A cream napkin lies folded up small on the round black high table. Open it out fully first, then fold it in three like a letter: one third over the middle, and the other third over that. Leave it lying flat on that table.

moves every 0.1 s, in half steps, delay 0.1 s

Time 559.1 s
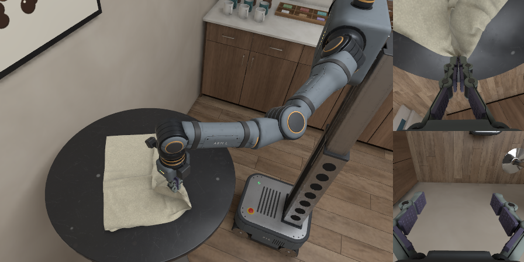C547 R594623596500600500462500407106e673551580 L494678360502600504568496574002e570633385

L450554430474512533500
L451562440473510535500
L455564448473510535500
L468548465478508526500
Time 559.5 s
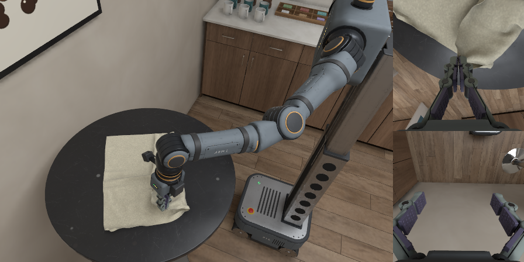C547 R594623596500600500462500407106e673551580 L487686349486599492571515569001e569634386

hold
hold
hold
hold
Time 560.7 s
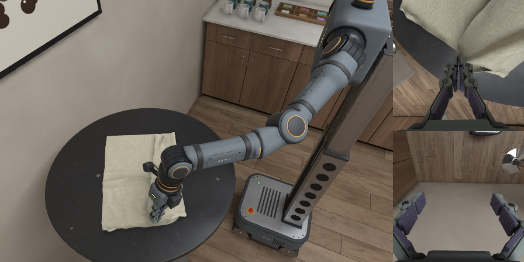C547 R594623596500600500462500407106e673551580 L482694344475595485571529564001e572637385

L486532477491504511508
L489516481492502509513
L493504486492500509500
L494496487493500507512
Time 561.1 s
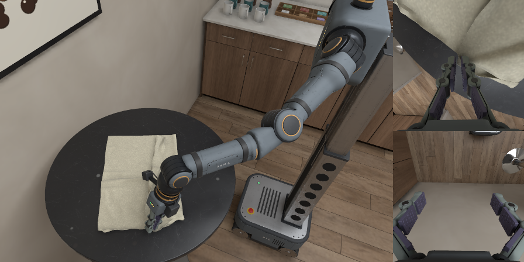C547 R594623596500600500462500407106e673551580 L479699340470593481571535562009e570638388

L494492487493500507500
L494486487493502507507
L493470496496506502500
L497452508501510498500
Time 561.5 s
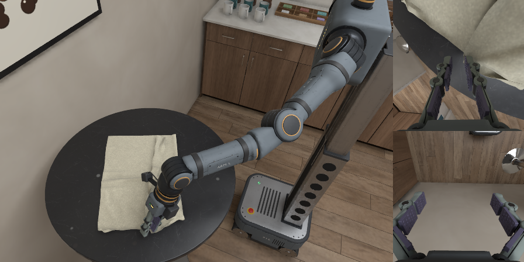C547 R594623596500600500462500407106e673551580 L478698338466592478569540560022e569638388

L506434532508514488500
L516428560514520478500
L526436590517524473500
L534452614519528470497
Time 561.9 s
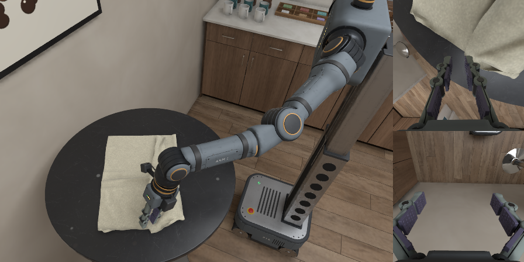C547 R594623596500600500462500407106e673551580 L478690343471594484576533556022e569636387

L536470632519532470500
L538484641521532471500
L538492645518534471500
L536496644517532473500
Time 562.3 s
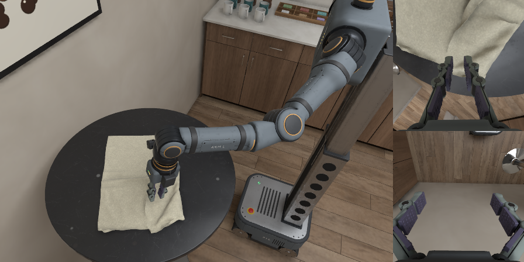C547 R594623596500600500462500407106e673551580 L482685362483598496587517545019e570637387

L534502640515532476500
L530508635513530480497
L525514628510528485500
L521520623506526490500
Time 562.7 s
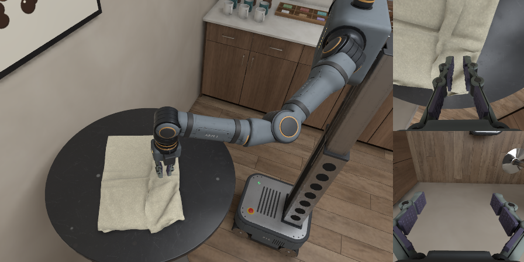C547 R594623596500600500462500407106e673551580 L487686384496600505595503530016e569642391

L518522616503526495500
L518524609502524497500
L513518580501518498500
L509510549
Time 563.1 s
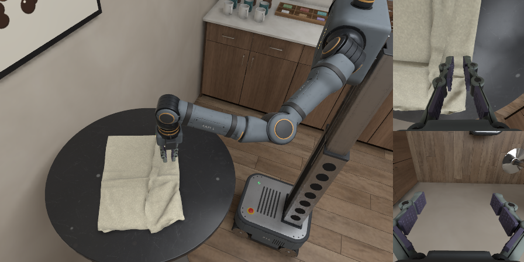C547 R594623596500600500462500407106e673551580 L489690400499600506598500518016e570649395

hold
hold
L503498502
hold
